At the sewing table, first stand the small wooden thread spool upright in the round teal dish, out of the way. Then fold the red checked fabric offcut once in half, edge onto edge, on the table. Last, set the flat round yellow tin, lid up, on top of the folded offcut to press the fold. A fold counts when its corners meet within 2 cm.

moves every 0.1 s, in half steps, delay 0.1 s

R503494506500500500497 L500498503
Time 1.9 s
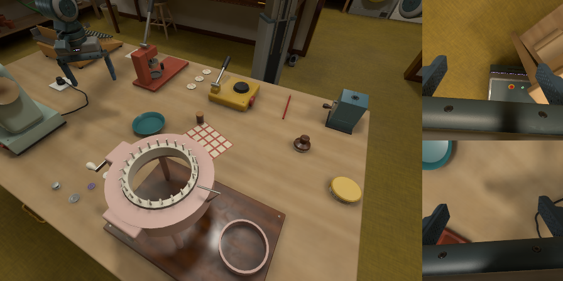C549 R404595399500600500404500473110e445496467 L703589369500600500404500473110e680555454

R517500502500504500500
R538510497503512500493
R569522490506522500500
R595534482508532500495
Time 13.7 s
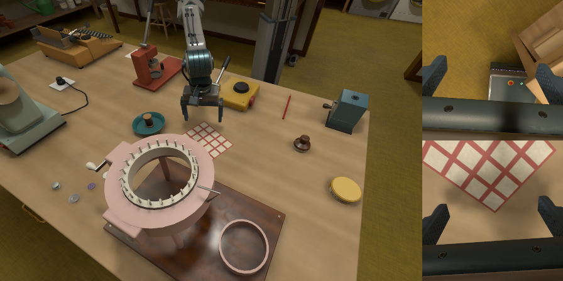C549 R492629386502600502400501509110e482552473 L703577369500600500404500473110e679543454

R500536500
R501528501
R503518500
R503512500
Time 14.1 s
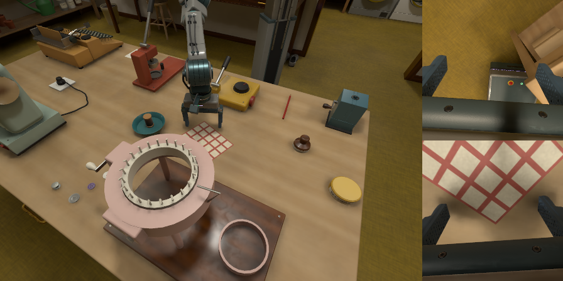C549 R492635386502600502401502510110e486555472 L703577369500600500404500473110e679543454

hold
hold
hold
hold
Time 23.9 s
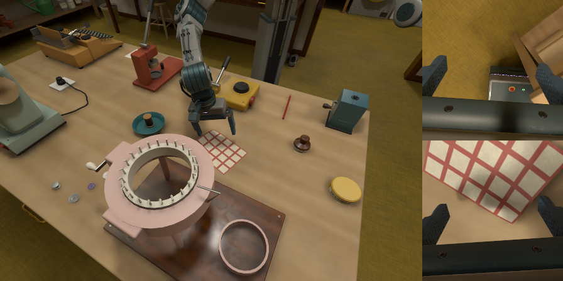C549 R504629370528596495406528521110e481568463 L703597369500600500404500473110e679563454

R505458480488526457500
R503462479487528458500
R502466480486528460500
R502472480486530465500
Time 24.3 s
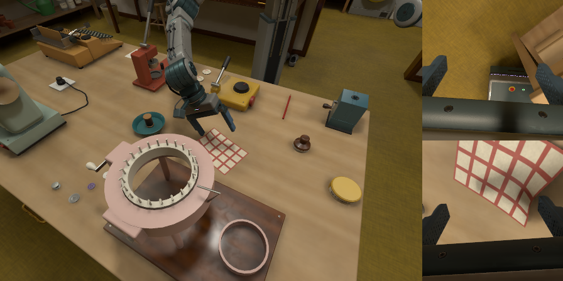C549 R504623366548586484419550531110e474562465 L703597369500600500404500473110e679563454

R502478480486530471500
R502488483489528479500
R502494486491526483500
hold
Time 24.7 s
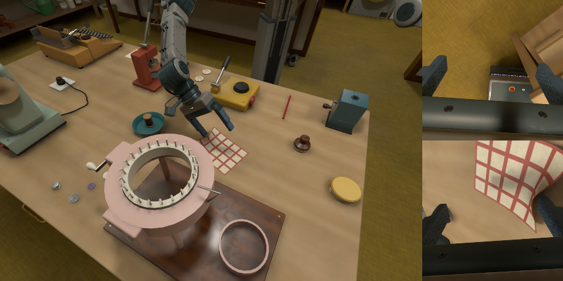C549 R504620363557577470433564539110e470559468 L703597369500600500404500473110e679563454

R501498496497512494500
hold
hold
hold
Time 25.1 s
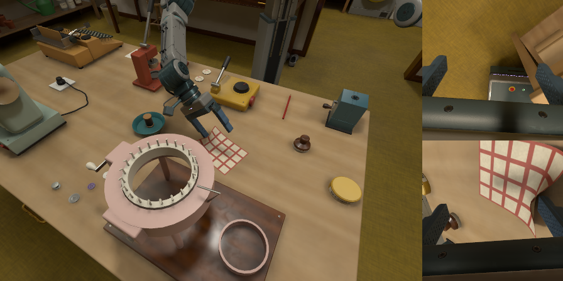C549 R504620362557574465438567542110e469559470 L703597369500600500404500473110e679563454

hold
R500504503499510501500
R499512499499522501500
R497518497496532502500
R496518496496534502500
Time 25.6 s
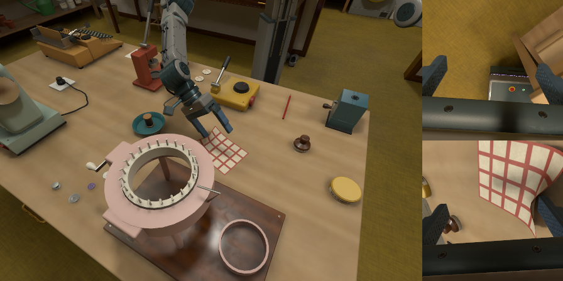C549 R504621362555574462440567544110e469559471 L703597369500600500404500473110e679563454

R496512499497526500500
hold
hold
hold
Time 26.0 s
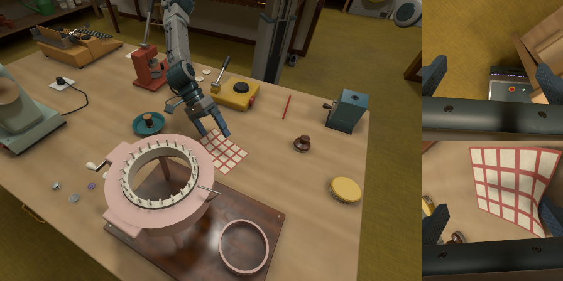C549 R503624361548574453447567552110e469560474 L703597369500600500404500473110e679563454

hold
hold
R500500503500500503488
R499504504502500504476
R497508506
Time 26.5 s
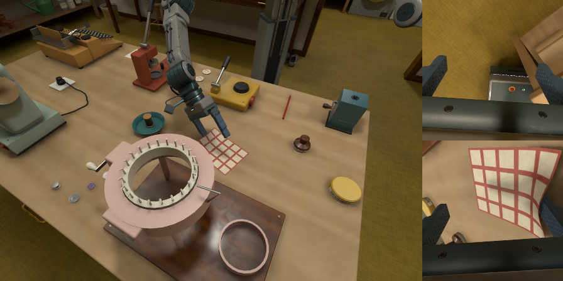C549 R503624361548574453447567552110e469560475 L703597369500600500404500473110e679563454

R495510509504500504463
R493510510
R492510512504500504468
R492510512
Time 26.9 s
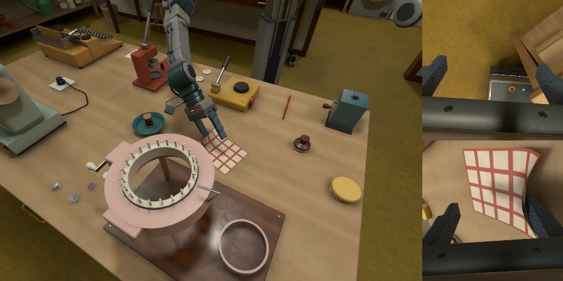C549 R503626362546576454446565553073e469561475 L703597369500600500404500473110e679563454

R492510512503500506488
R491508510
R489508512504500504488
R489508512
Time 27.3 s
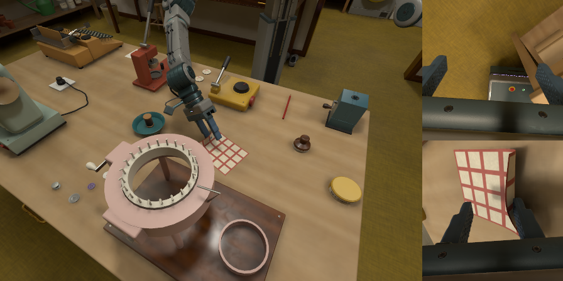C549 R501628363545578456445563554049e469561475 L703597369500600500404500473110e679563454

R491508513504500504488
R491510513
R492508512503500506487
R489508512
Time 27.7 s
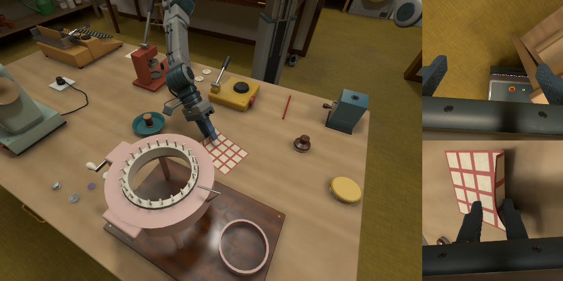C549 R500630365544579457444561556025e469561476 L703597369500600500404500473110e679563454

R491508513504502504488
R491508513
R491508513503500503500
R493506510
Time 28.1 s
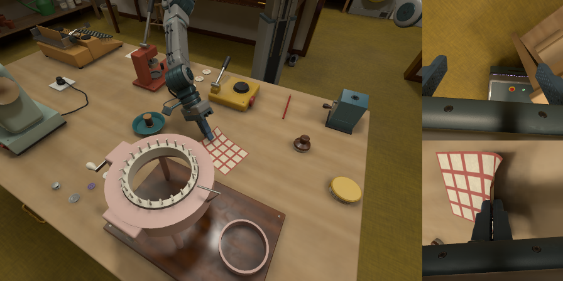C549 R498632367542581459443559557002e469561476 L703597369500600500404500473110e679563454

R495502509
R497500506501500501500
R500496503503500503500
R503490500509500511500
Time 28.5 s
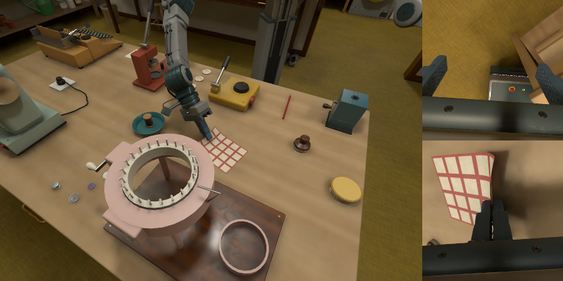C549 R497633368541582459442558558002e469561477 L703597369500600500404500473110e679563454

R506480497519500520500
R508468494525500529500
R511460491528500531500
R515456487530500533500
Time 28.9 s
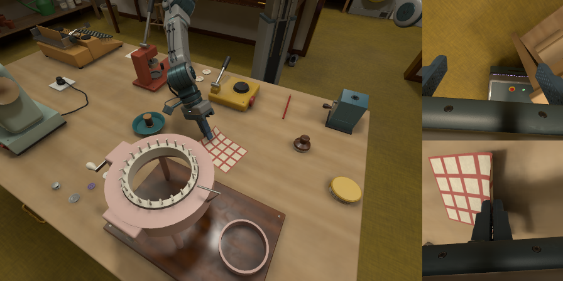C549 R498631367535587466438548562002e470561474 L703597369500600500404500473110e679563454

R519456482531500534500
R524458476531502534500
R530462473531502534500
R534470469531502534500
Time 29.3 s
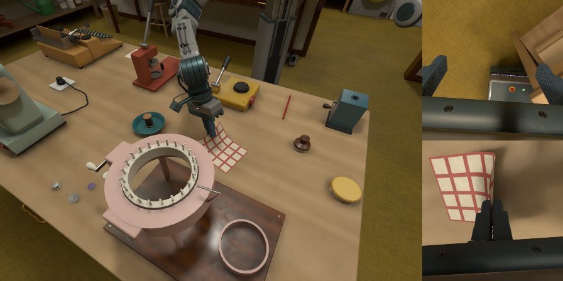C549 R500625365519596482431526568002e477565464 L703597369500600500404500473110e679563454

R537476469530500533500
R530484476524500524500
hold
hold
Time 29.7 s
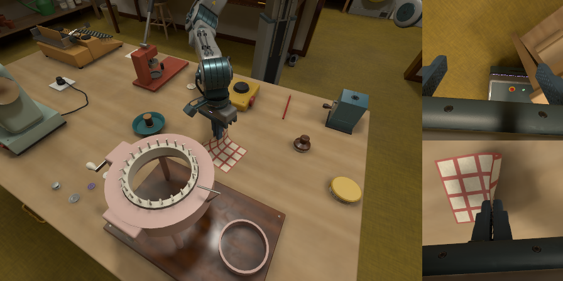C549 R505622359503600497429504571002e493571451 L703597369500600500404500473110e679563454

hold
hold
hold
hold
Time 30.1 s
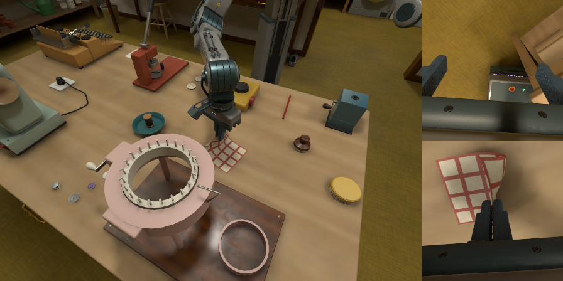C549 R506621359500600500429500571002e496572449 L703597369500600500404500473110e679563454

hold
hold
hold
hold
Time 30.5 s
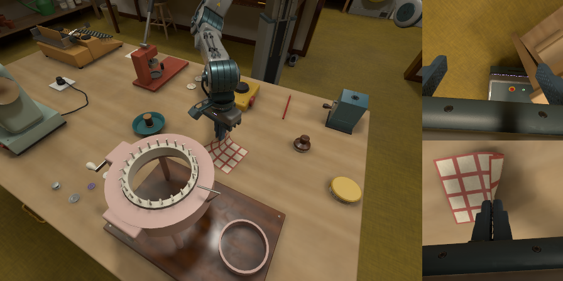C549 R506621359500600500429500571002e496572449 L703597369500600500404500473110e679563454

hold
R515500492509492511500
R530504482516486521500
R543514471525486529500
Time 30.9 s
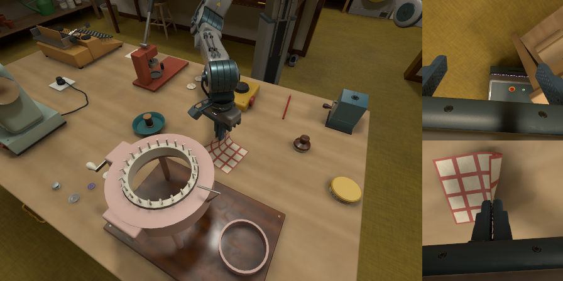C549 R506622358499600501429499570002e497572448 L703597369500600500404500473110e679563454

R545522468530490536500
R543532471531494537500
R537538477531496540500
R528540485528498537500
